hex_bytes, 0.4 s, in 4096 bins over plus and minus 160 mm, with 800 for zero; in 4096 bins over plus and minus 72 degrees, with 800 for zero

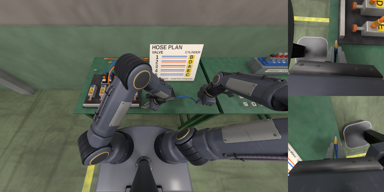R 345 552 270, -3 100 1, -16 1 -99, 10. L 13 655 289, -56 83 2, 4 0 100, 10. Base. Head 0 60. Camera 715, 0 87 50, 100 0 0

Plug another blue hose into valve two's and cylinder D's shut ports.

3658A9567802815971FF6C3F9CA60A80877D7E0FFF800800800800800
